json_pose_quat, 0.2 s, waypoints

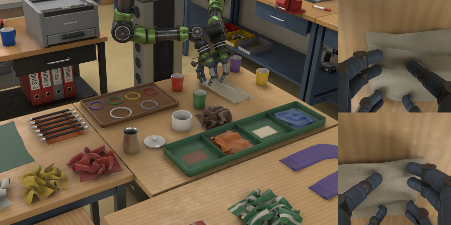R 271 45 28, 0 8 -100, -100 -10 0, 32, tips 0 -25 145, 12 24 147, -12 24 147. L 267 118 27, 0 -7 -100, 100 1 0, 32, tips 0 25 146, 12 -24 147, -12 -25 147. Base. Camera 1861 -1159 1003, -73 46 -50, 52 85 1
{"right": {"position": [0.271, 0.045, 0.028], "rotation": [0.030, -0.741, 0.670, 0.030], "gripper": 0.032, "thumb": [0.000, -0.025, 0.145], "index": [0.012, 0.024, 0.147], "middle": [-0.012, 0.024, 0.147]}, "left": {"position": [0.267, 0.118, 0.027], "rotation": [0.027, 0.703, 0.710, -0.025], "gripper": 0.032, "thumb": [0.000, 0.025, 0.146], "index": [0.012, -0.024, 0.147], "middle": [-0.012, -0.025, 0.147]}, "base": [0.000, 0.000, 0.000]}

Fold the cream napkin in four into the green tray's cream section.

{"right": {"position": [0.271, 0.045, 0.025], "rotation": [0.032, -0.741, 0.670, 0.032]}, "left": {"position": [0.267, 0.118, 0.025], "index": [0.012, -0.023, 0.147], "middle": [-0.012, -0.024, 0.147]}, "base": [0.000, 0.000, 0.001]}
